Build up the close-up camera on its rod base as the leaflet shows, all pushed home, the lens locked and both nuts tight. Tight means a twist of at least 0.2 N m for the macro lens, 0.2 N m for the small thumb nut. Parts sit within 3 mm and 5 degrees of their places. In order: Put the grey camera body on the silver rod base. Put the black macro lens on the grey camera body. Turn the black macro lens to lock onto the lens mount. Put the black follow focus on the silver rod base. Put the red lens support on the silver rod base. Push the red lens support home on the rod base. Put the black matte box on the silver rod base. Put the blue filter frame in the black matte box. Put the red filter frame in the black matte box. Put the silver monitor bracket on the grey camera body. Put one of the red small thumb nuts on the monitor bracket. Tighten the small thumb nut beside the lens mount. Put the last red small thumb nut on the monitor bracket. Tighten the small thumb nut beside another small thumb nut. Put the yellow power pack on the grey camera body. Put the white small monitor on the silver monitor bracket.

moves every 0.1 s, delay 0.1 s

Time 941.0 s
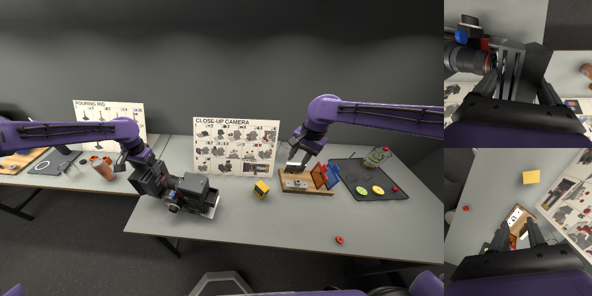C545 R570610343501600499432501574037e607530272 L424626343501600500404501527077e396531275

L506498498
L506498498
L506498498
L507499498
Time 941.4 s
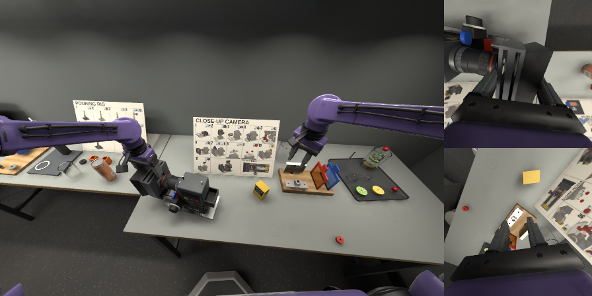C545 R570610343501600499432501574037e607530273 L426626342501600500404501527077e397530275

L507498498
L506499498
L504499498
L503499498
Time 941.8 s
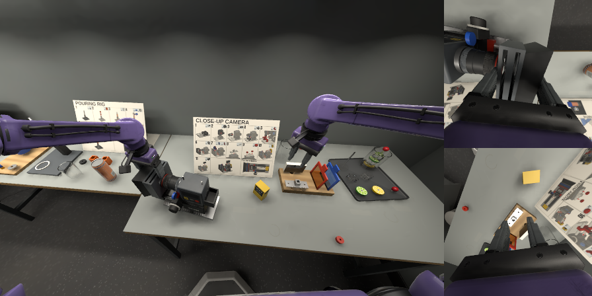C545 R570610343501600499432501574037e607530273 L429626342501600500404501527077e398529275

L502498499
L503498499
hold
hold
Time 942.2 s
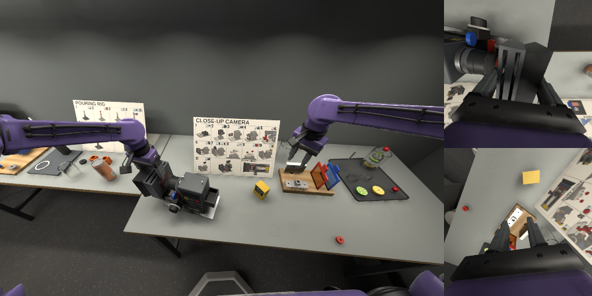C545 R570610343501600499432501574037e607530272 L429626342501600500404500527077e399529275

L501498499500500500500
hold
hold
hold
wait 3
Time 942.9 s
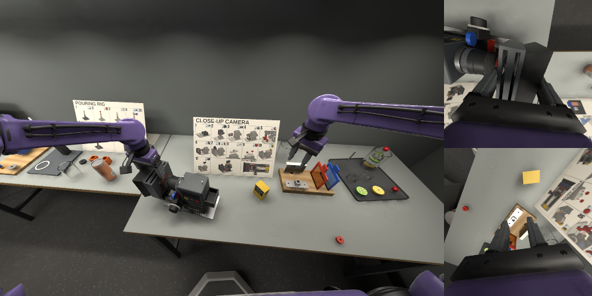C545 R570610343501600499432501574037e607530272 L429626342500600501404500527077e399529275

hold
L501499499500500500517
hold
L500500499
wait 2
